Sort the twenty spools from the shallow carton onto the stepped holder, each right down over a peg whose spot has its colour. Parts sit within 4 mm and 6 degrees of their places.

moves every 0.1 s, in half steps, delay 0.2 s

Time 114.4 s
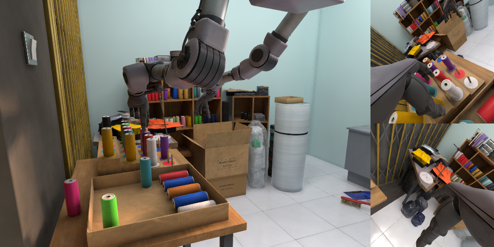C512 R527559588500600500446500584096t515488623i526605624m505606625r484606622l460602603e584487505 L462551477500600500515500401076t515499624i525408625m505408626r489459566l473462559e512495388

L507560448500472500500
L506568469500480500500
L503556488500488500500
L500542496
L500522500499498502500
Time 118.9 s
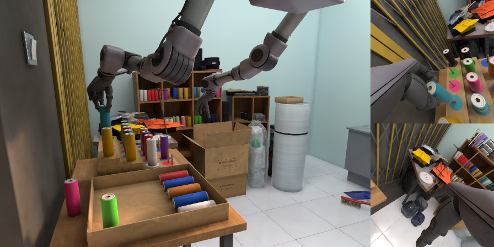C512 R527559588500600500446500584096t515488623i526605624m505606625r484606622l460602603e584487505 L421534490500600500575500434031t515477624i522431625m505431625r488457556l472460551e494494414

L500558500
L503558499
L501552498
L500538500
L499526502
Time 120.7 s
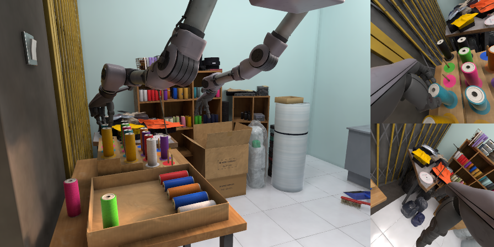C512 R527559588500600500446500584096t515488623i526605624m505606625r484606622l460602603e584487505 L421548490501600500575500434036t515480624i523429625m505429625r488457556l472460551e498496417

L493472436499496497500t500510500i501488500m500489500r500502508l501502506
L493496424501484498500t500511500i501489500m500489500l500501504
L494512427500472500500i501491500m500491500r500500504l500500503
L495520437500464500500
L495518449500462500500i500498500
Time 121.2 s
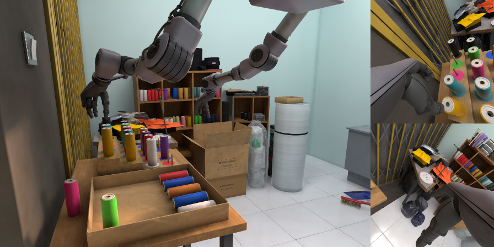C512 R527559588500600500446500584096t515488623i526605624m505606625r484606622l460602603e584487505 L420539473501600500582500443071t515496624i524410625m505410625r489460565l473462558e493491397

L497520454500462500500
L497522454497462501500
L497524454497462501500
L496524456500462500500
L496522456500462500500
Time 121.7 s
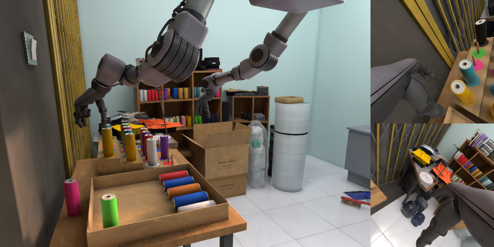C512 R527559588500600500446500584096t515488623i526605624m505606625r484606622l460602603e584487505 L419545460501600500597499476075t515498624i525408625m505408625r489460566l473462559e497492392

L496522456497462501500
L496524456499462502500
L496524456500464500500
L497524454498462499500
L496522456499462502500
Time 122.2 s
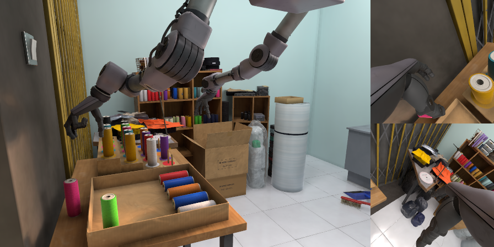C512 R527559588500600500446500584096t515488623i526605624m505606625r484606622l460602603e584487505 L418551447500600501599499513075t515498624i525408625m505408625r489460566l473462559e499492391

L496524459500462500500
L496524456498462499500
L496522456498462499500
L497524454499462502500
L497524454499462502500
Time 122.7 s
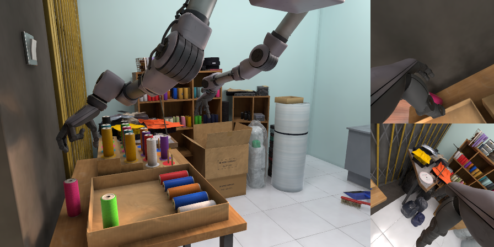C512 R527559588500600500446500584096t515488623i526605624m505606625r484606622l460602603e584487505 L416557436500600500590499544075t515498624i525408625m505408625r489460566l473462559e499492392

L497524454498464499500
L494532443498466499500
L492540438500472500500
L496542451500484500500
L497536473
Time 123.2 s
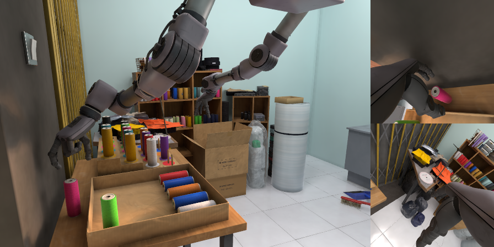C512 R527559588500600500446500584096t515488623i526605624m505606625r484606622l460602603e584487505 L415566420500600500568499573075t515498624i525408625m505408625r489460566l473462559e497492394

L501520491
L501506498
hold
hold
L499520502t500498500i500502500m500502500
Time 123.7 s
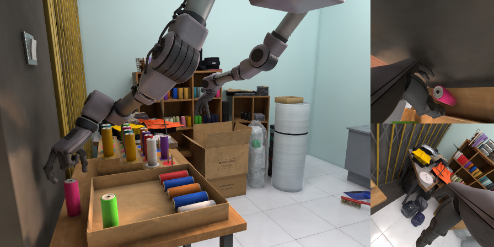C512 R527559588500600500446500584096t515488623i526605624m505606625r484606622l460602603e584487505 L415571417500600500567500575075t515498624i525408625m505408625r489460566l473462559e497492395

L497538501t500494500i499506500m500505500
L500542500t500491500i499509500m500508500
L500532500t500489500i499510500m500510500
L500520500t500489500i499510500m500511500
L500506500t500489500i499511500m500511500
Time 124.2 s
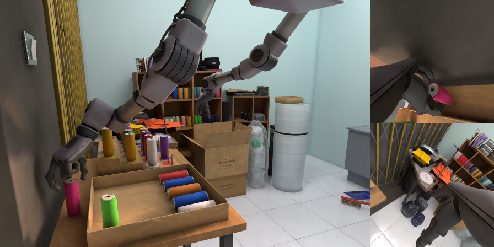C512 R527559588500600500446500584096t515488623i526605624m505606625r484606622l460602603e584487505 L415578417501600500567500575061t515491624i524416625m505415625r489460566l473462559e497494400

Lt500490500i499511500m500511500
L501498498t500491500i499507500
L500484500t500497500i500505500m500505500
L500464500i500502499m500501499
L498434499t501492498i500505499m500504498r500500498l500500499
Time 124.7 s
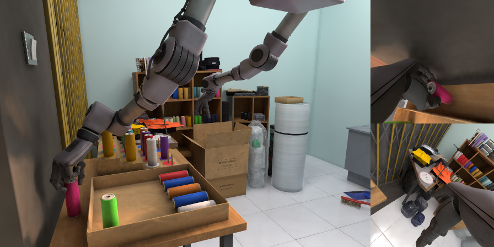C512 R527559588500600500446500584096t515488623i526605624m505606625r484606622l460602603e584487505 L415580417500600500567500575034t515478625i523429626m505429626r489460566l473462559e497494402

L498410499500498500500t502484496i499507498m500506497r500500497l500500497
L497396501t502483496i499508499m500507498r500500497
L499394506t501483496i499510498m500509498r500500497l500500498
L500398523501504498500r500500497l500500498
L500404544499508497500r500500497l500500498
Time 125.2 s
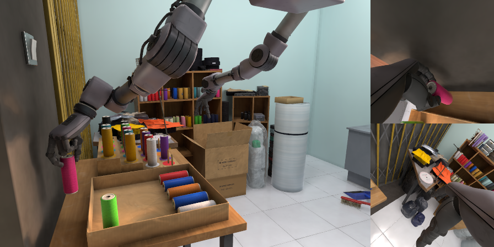C512 R527559588500600500446500584096t515488623i526605624m505606625r484606622l460602603e584487505 L415558417499600500566500575032t515477624i523430625m505430625r489460563l473462556e495489388

L500420567498510499500r500500497l500500498
L500432583500512500500
L501444593501512498500r500499498l500499498
L501452598500512500500
L502458600500514500500
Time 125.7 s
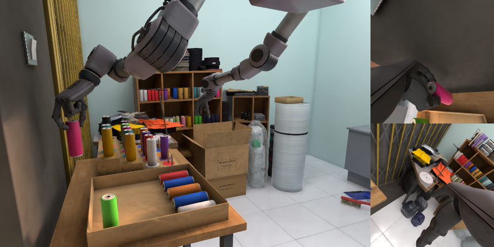C512 R527559588500600500446500584096t515488623i526605624m505606625r484606622l460602603e584487505 L415535433500600500572500569031t515477624i522431625m505431625r489460558l473462554e490486388

L503464603500514500500r500499499l500499498
L501466602500514500500
L503468603500514500500
L501468602500512500500r500499499l500499500
L502468605500512500500
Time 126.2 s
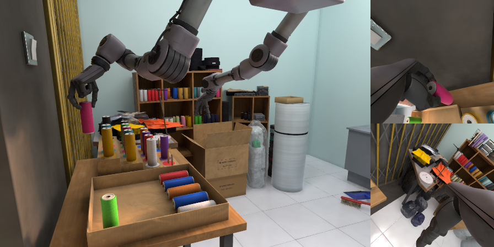C512 R527559588500600500446500584096t515488623i526605624m505606625r484606622l460602603e584487505 L415525461500600500581500559031t515477624i522431625m505431625r488458557l472461551e492493415

L502468605500514500500
L503470603502514501500
L502476605502512501500
L501490598500512500500
L502512580
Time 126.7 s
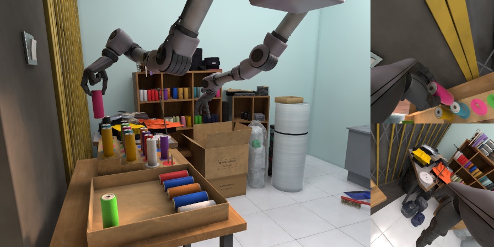C512 R527559588500600500446500584096t515488623i526605624m505606625r484606622l460602603e584487505 L415516493500600500588500548031t515477624i522431625m505431625r488457556l472460551e494488449

L503534559502504501500
L501560531
L498578511
L500572500
L502548497
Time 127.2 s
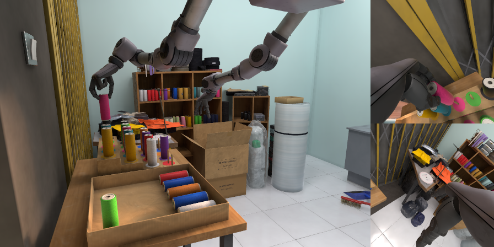C512 R527559588500600500446500584096t515488623i526605624m505606625r484606622l460602603e584487505 L415525507500600500590500544031t515477624i522431625m505431625r488457556l472460551e496483460

L499524497
L499508497
hold
hold
L500518500499500502500
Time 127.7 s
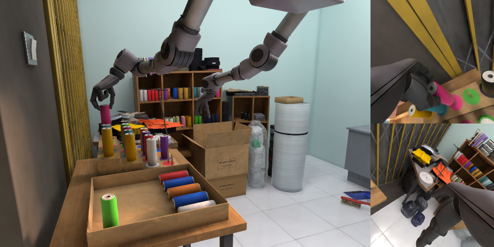C512 R527559588500600500446500584096t515488623i526605624m505606625r484606622l460602603e584487505 L416534506500600500590500544031t515477624i522431625m505431625r488457556l472460551e496483459

L498536499
L500550500501500503500
L500556500
L501558498
L500550500t503483496
